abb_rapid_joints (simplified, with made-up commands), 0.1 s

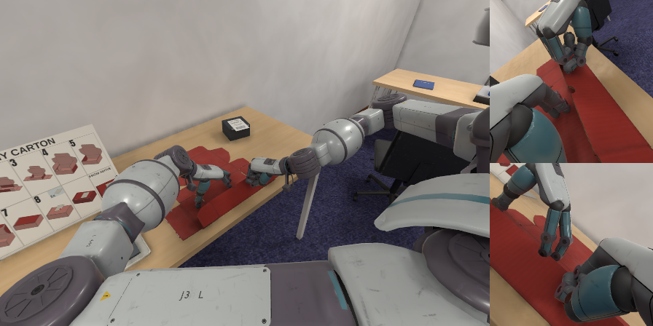R joints 99 40 -98 126 9 -72 82, 648 9 845, 33 4 -94, 89 32 33, 0, tips 46 81 125, 29 56 79, 7 50 80. L joints 103 53 -90 97 110 -52 -55, 699 171 839, 3 -3 -100, -7 100 -3, 119, tips 21 16 150, 30 -130 154, 6 -135 154. Torso joints 422. Base. Camera 144 453 1480, 62 -48 -62, -62 -78 -1
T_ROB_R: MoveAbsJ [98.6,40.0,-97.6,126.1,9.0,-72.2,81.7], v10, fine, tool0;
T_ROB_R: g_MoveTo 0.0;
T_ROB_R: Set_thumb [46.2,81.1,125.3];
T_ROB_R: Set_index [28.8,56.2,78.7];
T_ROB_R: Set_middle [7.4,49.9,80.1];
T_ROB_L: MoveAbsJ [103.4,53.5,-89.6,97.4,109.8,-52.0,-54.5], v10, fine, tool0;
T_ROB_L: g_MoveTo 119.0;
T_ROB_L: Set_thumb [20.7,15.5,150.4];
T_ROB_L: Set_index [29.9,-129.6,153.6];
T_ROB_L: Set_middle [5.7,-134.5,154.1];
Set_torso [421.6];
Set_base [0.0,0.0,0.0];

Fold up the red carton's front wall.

T_ROB_R: MoveAbsJ [99.8,39.9,-98.0,127.6,11.0,-74.1,81.6], v60, fine, tool0;
T_ROB_R: Set_thumb [44.3,80.7,128.2];
T_ROB_R: Set_index [27.8,56.2,78.7];
T_ROB_R: Set_middle [7.4,49.7,79.7];
T_ROB_L: MoveAbsJ [102.1,52.6,-90.0,95.7,110.3,-52.0,-56.1], v150, fine, tool0;
T_ROB_L: g_MoveTo 112.7;
T_ROB_L: Set_thumb [19.3,7.3,151.7];
T_ROB_L: Set_middle [6.2,-123.4,156.6];
Set_torso [420.3];
Set_base [0.0,-0.1,0.0];
